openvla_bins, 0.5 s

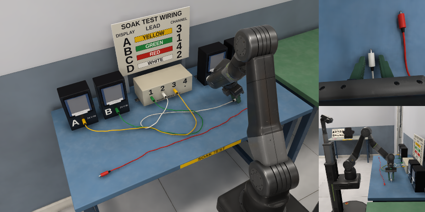R 384 -37 1349, 42 56 72, 45 56 -70, 30. Base. Camera 881, -5 -76 -65

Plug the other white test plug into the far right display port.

128 128 128 128 129 129 7 128 128 128
